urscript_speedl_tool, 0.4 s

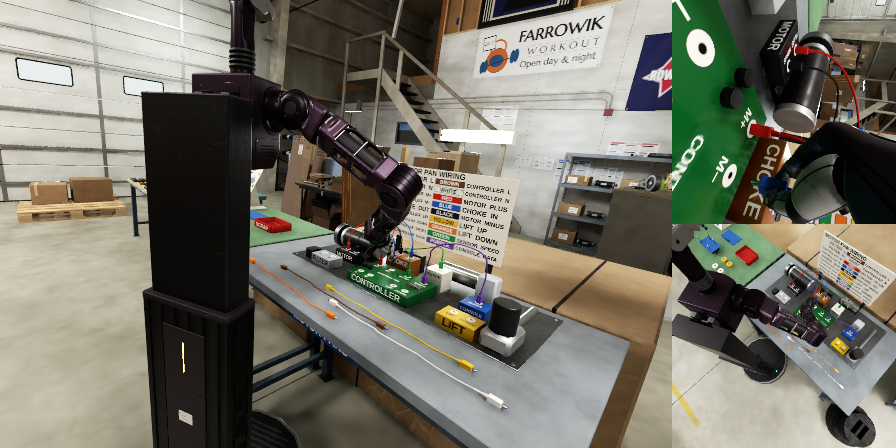R 234 371 1093, 73 64 22, -29 0 96, 1, tips 14 30 104, 13 51 105, 5 38 53, -8 36 47, -19 35 43. Base. Camera 463, 2 24 97, 100 -8 0

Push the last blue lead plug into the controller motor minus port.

speedl(in_tool([0.004, 0.001, 0.005, 0.00, 0.00, 0.00]), a=5)
rq_move(255)
set_thumb([0.000, -0.019, 0.007])
set_index([-0.002, 0.018, 0.007])
set_middle([0.000, 0.000, 0.000])
set_ring([0.000, 0.000, 0.003])
set_little([0.000, 0.000, 0.000])
set_base([0.000, 0.000, 0.000])
